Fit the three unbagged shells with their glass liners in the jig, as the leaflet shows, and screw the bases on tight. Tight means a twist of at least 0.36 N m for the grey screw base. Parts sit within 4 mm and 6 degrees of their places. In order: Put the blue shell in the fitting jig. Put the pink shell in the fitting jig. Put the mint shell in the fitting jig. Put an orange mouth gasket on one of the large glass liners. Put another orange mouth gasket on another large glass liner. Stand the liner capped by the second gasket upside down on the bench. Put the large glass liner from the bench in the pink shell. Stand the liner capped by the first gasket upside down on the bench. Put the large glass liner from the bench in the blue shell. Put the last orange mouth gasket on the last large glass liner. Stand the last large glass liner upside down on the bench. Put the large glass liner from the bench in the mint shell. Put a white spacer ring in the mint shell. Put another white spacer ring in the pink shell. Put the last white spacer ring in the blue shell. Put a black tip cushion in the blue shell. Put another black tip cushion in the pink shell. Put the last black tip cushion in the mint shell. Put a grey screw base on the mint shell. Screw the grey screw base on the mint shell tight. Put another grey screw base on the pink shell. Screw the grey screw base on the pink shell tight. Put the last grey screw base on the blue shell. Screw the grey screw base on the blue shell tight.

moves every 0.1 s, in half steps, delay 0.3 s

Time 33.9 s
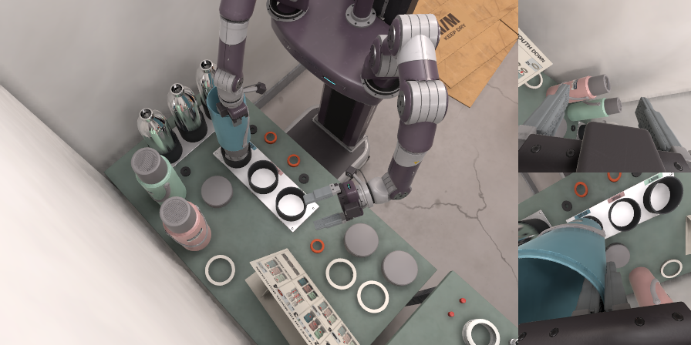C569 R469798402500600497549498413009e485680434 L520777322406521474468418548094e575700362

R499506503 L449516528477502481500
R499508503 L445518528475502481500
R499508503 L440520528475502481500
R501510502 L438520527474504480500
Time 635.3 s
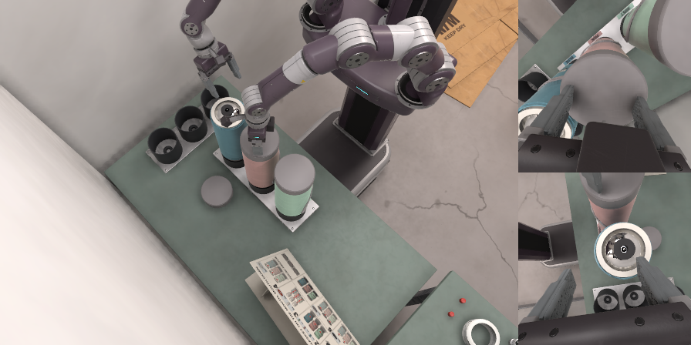C569 R463783425530591470428500431084e492682461 L487796386500600500491500400083e542699398

L504510500500504500500
L504514500500518500500
L504518500500536500500
L504520500500558500500
L504522500500574500500
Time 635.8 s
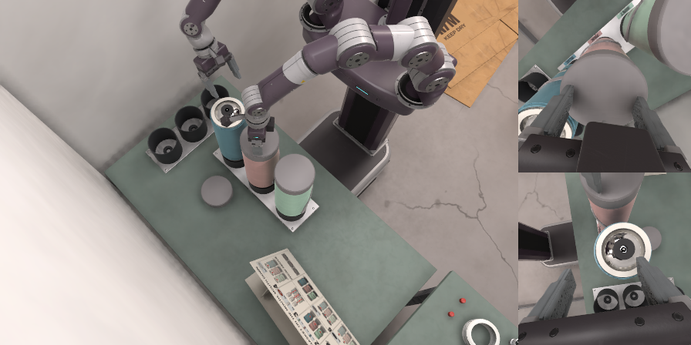C569 R463783425530591470428500431084e491682461 L487796386500600500488500401083e542699398

L504522500500582500500
L504522500500584500500
L504522500500582500500
L504522500500584500500
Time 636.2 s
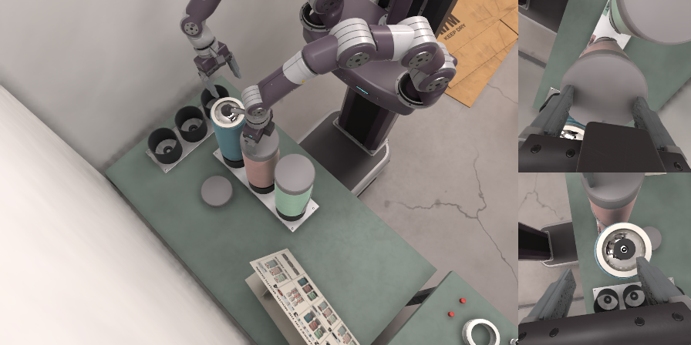C569 R463783425529591470428500431084e491682461 L487796386500600500446500416083e542699398

L506520499500584500500
L506522499500584500500
L504522500500584500500
L504522500500584500500
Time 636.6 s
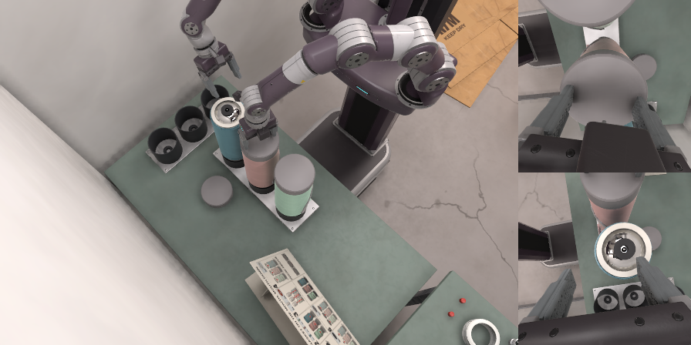C569 R463783425529591470428500431084e491682461 L487796386500600500407500463083e542699398

L505520497500582500500
L505522497500584500500
L504522498500584500500
L504522498500584500500
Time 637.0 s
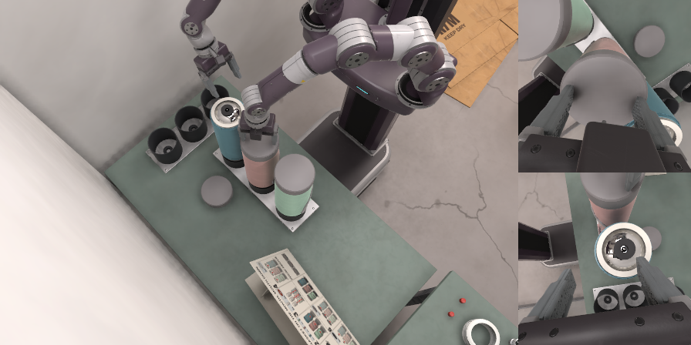C569 R463783425529591470428500431084e491682461 L487796386500600500403500524083e542699398

L505522497500584500500
L505522497500582500500
L504520498500582500500
L504522498500584500500
